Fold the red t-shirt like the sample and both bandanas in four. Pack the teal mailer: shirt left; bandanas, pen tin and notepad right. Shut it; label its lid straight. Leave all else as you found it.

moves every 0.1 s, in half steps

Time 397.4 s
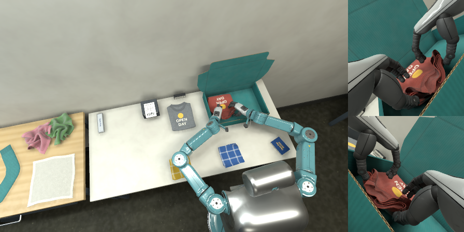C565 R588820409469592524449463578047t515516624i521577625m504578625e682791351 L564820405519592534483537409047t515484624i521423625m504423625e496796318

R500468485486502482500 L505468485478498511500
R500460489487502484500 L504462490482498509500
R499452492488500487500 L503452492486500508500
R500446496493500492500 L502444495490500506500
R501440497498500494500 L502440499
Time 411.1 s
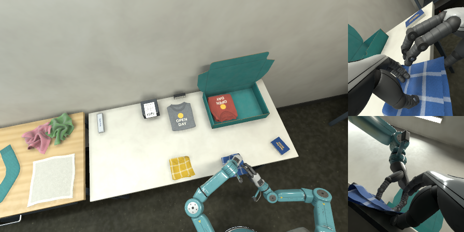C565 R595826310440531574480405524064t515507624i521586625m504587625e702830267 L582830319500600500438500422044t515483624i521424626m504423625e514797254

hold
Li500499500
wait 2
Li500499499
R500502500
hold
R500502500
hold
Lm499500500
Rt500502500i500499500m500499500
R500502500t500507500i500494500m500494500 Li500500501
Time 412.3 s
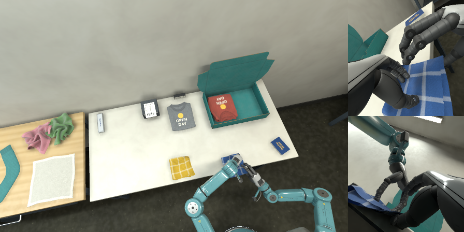C565 R595826310440531574480405524063t515508624i521586625m504586625e702830267 L582831319500600500438500422044t515483624i521423625m504424625e514797254

R502504499t500513500i500488500m500488500
R502504499t500512500i500488500m500488500 Lm500500501
R502506499t500511500i500488500m500488500
R502506499t499510500i500488500m500488500
R502506499t499510500i500488500m500488500e501496502 Li501500500
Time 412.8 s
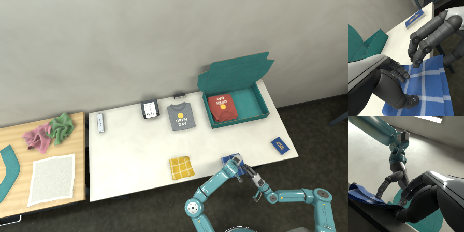C565 R596827310440531574480405524031t516522625i521568626m504568625e702830266 L582830319500600500438500422044t515483624i521424626m504424626e514797254

R500504500t499511500i500495500m500495500
R500504500t499505500i500495500m500495500
R500506500t500506500i500498500 Lm501500500
R502506499t500503499i500497500m500498500
R502506499t501510497i500493498m500496499
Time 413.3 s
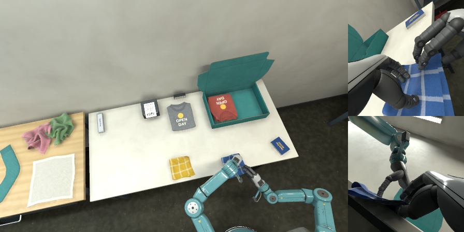C565 R596828310440531574480405524015t515531624i521561625m504562625e702830266 L582830319500600500438500422044t515483624i522424626m504424625e514797254

R500506500t500502500i500499500m501500500 Li499500500
R500506500i500501500
R501506497m500501500
R502506499 Li500499500
R502506499t500499500
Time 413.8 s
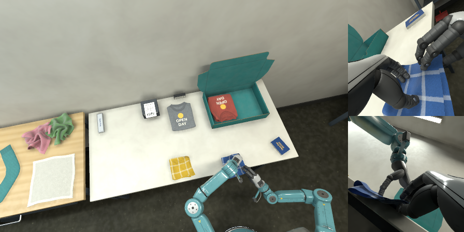C565 R596830309440531574480405524012t515534625i521561625m504561625e703831266 L582830319500600500438500422044t515483624i521424626m505424625e514797254

R502506499 Lm499499500
R500508500
R500506500t499497500
Rt500499500
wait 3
R500502500t500504500i500497500m500497500
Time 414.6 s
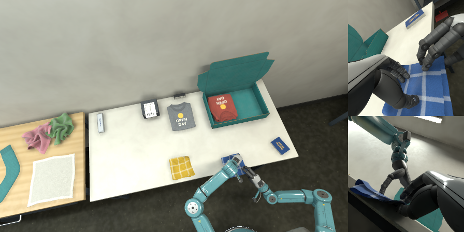C565 R596831309440531574480405524014t515532624i521561625m504561625e703831265 L582831319500600500438500422044t515483624i521424625m504423625e514797254

Rt500505500i500495500m500496500
R502504499t500505500m500496500 Lm501500500
R502504499t500505500i500495500m500495500
R500504500t500505500i500495500m500495500
R500504500t500505500i500495500m500495500
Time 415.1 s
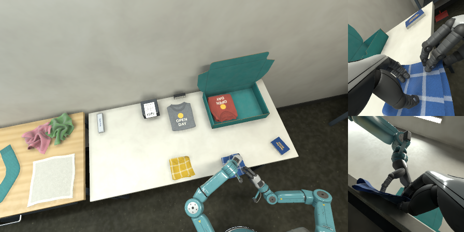C565 R596832309440531574480405524001t515538625i521554626m504554625e703832265 L582831319500600500438500422044t515483624i521424625m505424625e514797254

R500504500t500505500i500494500m500495500
R500504500t500507500i500493499m500495500
Rt500503499i500493498m500494499
Rt500507498i499495499m500497499 Lm499500500
Rt500513496i499492497m501495497 Li500500499
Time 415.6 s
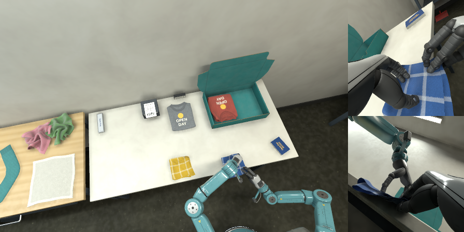C565 R597832309440531574480405524000t515536626i522551626m503552627e703832265 L582831319500600500438500422044t515483624i521424625m504424625e514797254

Rt501515496
Ri499492497 Lt499500500
Rt500512497i499493498m500495498
Rt500511497m500495498 Li500500501
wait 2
Lt500500501
L498494501502500499500t500505501i500495500m501495501
L494466496505498496500t500512500i500488500m501488500
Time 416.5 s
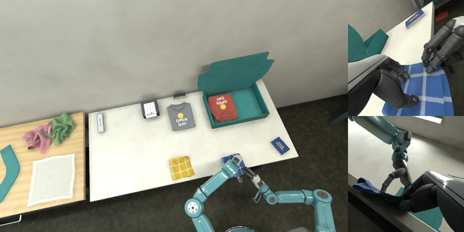C565 R597832309440531574480405524000t515538626i522552626m504553627e703832265 L582830319500600500438500422046t515483625i521423625m504423625e514796254

L491444493510494492500t500517499i500483499m501484500
L488446487517492489500t501512500i500489500m500489500
L486464486521492487500t501506500
L484474481524490486500
L482478477526490483500t500499500i500501500
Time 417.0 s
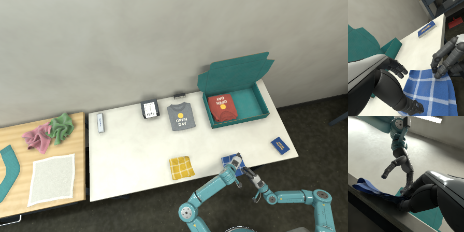C565 R597832309440531574480405524000t515538626i522552626m504553627e703832265 L579819316510598516444519419075t515499625i521408625m504408626e504796248

L481480473526492483500
L478486472526492483500
L480488471526490485500
L481490469526490485500e462524453
L483492468526490483500
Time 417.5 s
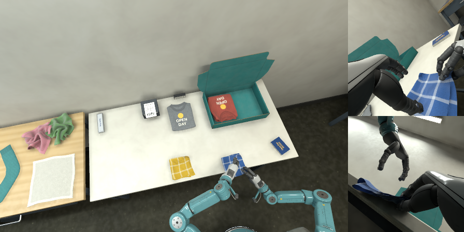C565 R597832309440531574480405524000t515538626i522552626m504553627e703832265 L575814309521589541456546423074t515498625i521409625m504408626e492803236

L483496468526492483500
L485498469526492485500
L489502468528490484500
L493508466529490486500
L495516465530492488500
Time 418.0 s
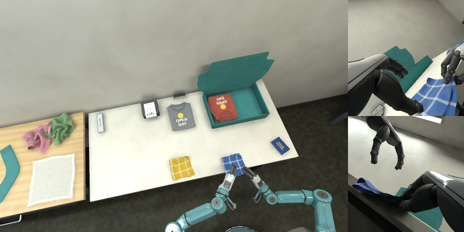C565 R597832309440531574480405524000t515538626i522552626m504553627e703832265 L571813301528572564471570435074t515498625i521409625m504408626e487815223

L496526463530492488500
L496534463530492488500
L497540465530492488500
L499546470530492488500e524576432
L501550482529492491500e534576435
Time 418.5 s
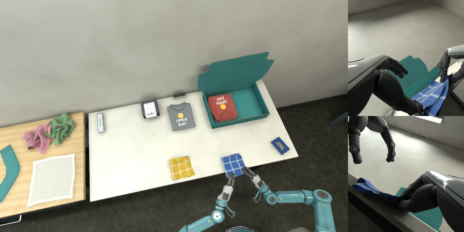C565 R597832309440531574480405524000t515538626i522552626m504553627e703832265 L570821293530548582484588454074t515498625i521409625m504408626e490835206

L502554495527492491500
L505562507523492493500
L508562514517494495500
L511542522510496498500
L510522526
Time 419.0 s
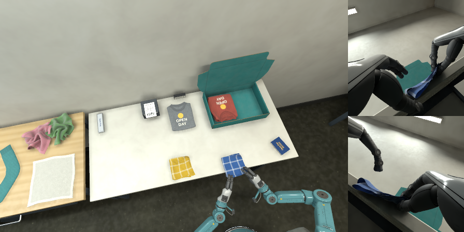C565 R597832309440531574480405524000t515538626i522552626m504552627e703832265 L572835295528531591491595470074t515498625i521409625m504408626e504852194

L508510529e512506525
L507506527
L507504527
L505502528
L503500533
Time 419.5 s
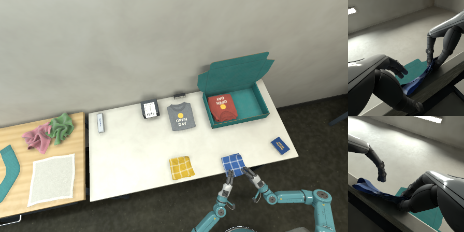C565 R597832309440531574480405524000t515538626i522552626m504552627e703832265 L574837302527531591491595470074t515498625i521409625m504408626e507854200

L499498535
L499496530
L499492524
L500484511
L501480497
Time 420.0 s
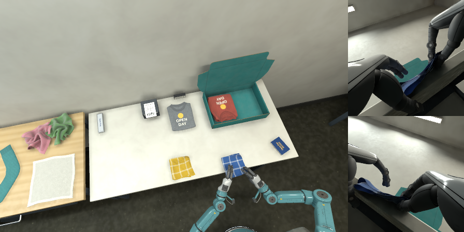C565 R597832309440531574480405524000t515538626i522552626m504552627e703832265 L574835309527531591491595470074t515498625i521409625m504408626e509854206

L502476488
L503476486
L503474486
L503474490
L501472497e485482517
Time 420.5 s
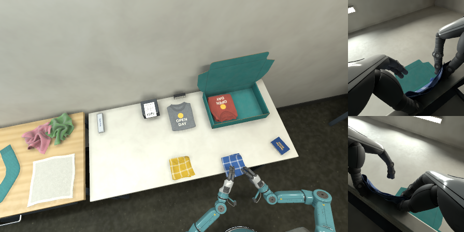C565 R597832309440531574480405524000t515538626i522552626m504552627e703832265 L575828306527531591491595470074t515498625i521409625m504408626e507851207

L499474503
L499486503
hold
hold
Lt500498500i500504500m500504500
Lt500492500i500510500m500509500
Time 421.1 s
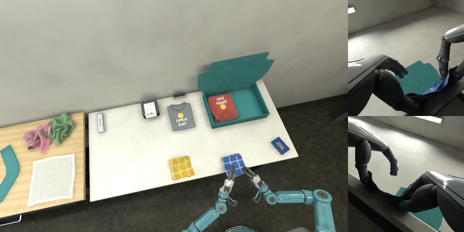C565 R597832309440531574480405524000t515538626i522552626m504552627e703832265 L575825306527531591491595470072t515497625i521411625m504410626e505849209

L502504499t500490500i500512500m500512500
L502506499t500490500i500512500m500512500
L499506498t500490500i500512500m500512500
L499506498t500490500i500512500m500513500
L499506498t500491500i500512500m500513500
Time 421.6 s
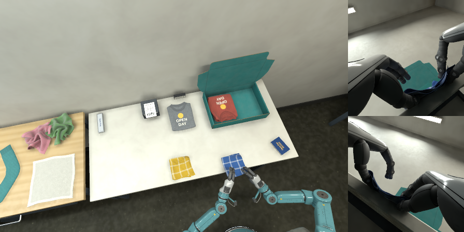C565 R596832309440531574480405524000t515538626i522552626m504552627e703832265 L575826306527531591491595470038t516483625i521430625m504429626e505850208

L500506500t499490500i500511500m500512500
L498506501t499489499i500505500m500506499
L498506501t499488499i500504500m500504499
L498504501t500491498i500506499m500504499
L500506500t501483495i499513496m500508498
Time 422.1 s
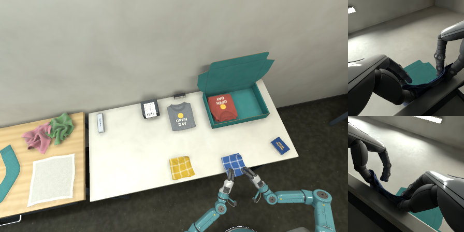C565 R597832309440531574480405524000t515538626i522552626m504552627e703832265 L574827306527531591491595470015t515470624i521441625m504440625e505850207

L501506497t503476491i499519493m500512496
L499506498t499500501i500496501m500498501
L499506498t499504502i500497502m500498501
L499506498t500501501i500500501m500498501
L499504498t500504502i500495501m500496501
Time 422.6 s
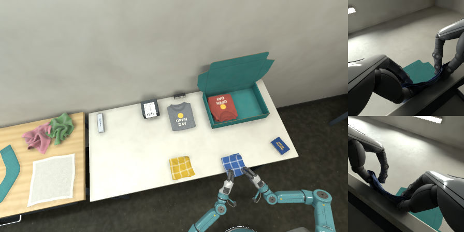C565 R597832309440531574480405524000t515538626i522552626m504552627e703832265 L574829305527531591491595470006t516465623i521445625m504443624e506851206

L499506498t500503501
hold
hold
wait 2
L499506498t500497501i500504500m500504500
L499510496t500496501i500505500m500505500
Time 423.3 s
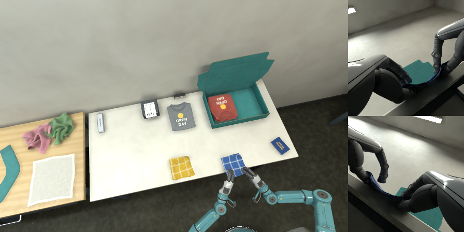C565 R597832309440531574480405524000t515538626i522552626m504552627e703832265 L574830305527531591491595470013t515467624i521439626m504439626e506852205

L499510496t500496500i500505500m500505500
L499506498t500494500i500506500m500506500
L500504500t500494500i500506500m500505500
L500504500i500506500m500506500
L499504498t500493500i500507499m500506500
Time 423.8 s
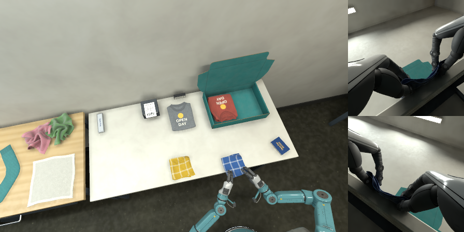C565 R597832309440531574480405524000t515538626i522552626m504552627e703832265 L574832304527531591491595470000t516461625i521446626m504447626e507852203

L499504498t500492499i500508498m500507499
L500502500t500492498i500506498m500503498
Lt500486496i499511497m500507497
Lt501482494i499512495m500508496
Li499511496
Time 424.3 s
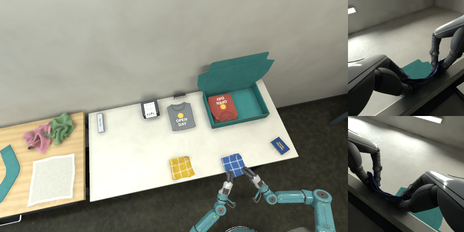C565 R597832309440531574480405524000t515538626i522552626m504552627e703832265 L574832304527531591491595470000t515462626i522448626m503448627e507853203

L500502500
hold
hold
R500496500 L500496500t500480494i498512495
R500490500 L500490500t501479494m502508496
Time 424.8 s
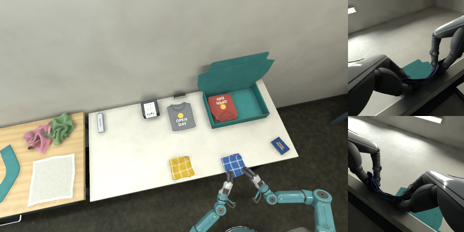C565 R597832309440531574480405524000t515538626i522552626m504552627e703832265 L574832304527531591491595470000t516462626i523449626m503449627e507853203

R500484500t500512497 L498482501i497512495
R500478500497500499500t500512496 L498478501498502501500
R499474503494502496500 L499474503494504500500i497513495
R499472503493504494500i498492497 L500472504490504502500
R499474503493504494500t500513496 L498472505490504502500
